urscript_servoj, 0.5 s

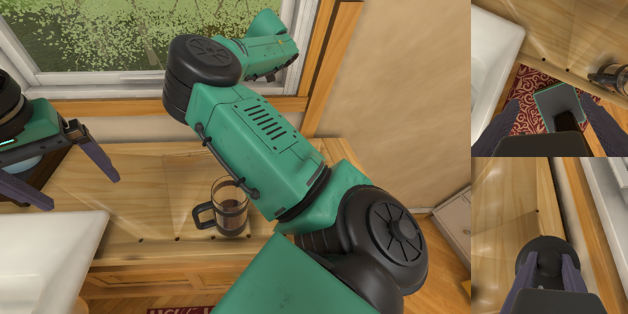R joints 110 -3 102 92 101 95 62, 523 -427 264, 49 29 -82, 51 -86 0, 30. L joints 125 22 -88 107 118 -90 72, 392 -29 345, 12 -6 -99, -27 -96 3, 80. Torso joints 851. Camera 108 -60 597, 46 -50 -74, -73 -68 0
servoj([1.9178, -0.0553, 1.7740, 1.6118, 1.7708, 1.6617, 1.0862]) # right
rq_move(159) # right
servoj([2.1772, 0.3839, -1.5286, 1.8761, 2.0668, -1.5787, 1.2491]) # left
rq_move(0) # left
set_torso([0.851])

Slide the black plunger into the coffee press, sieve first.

servoj([2.2713, -0.0364, 1.7895, 1.5611, 1.3397, 1.8217, 0.9038]) # right
rq_move(255) # right
servoj([2.1664, 0.4790, -1.4670, 1.9892, 1.9870, -1.5193, 1.0168]) # left
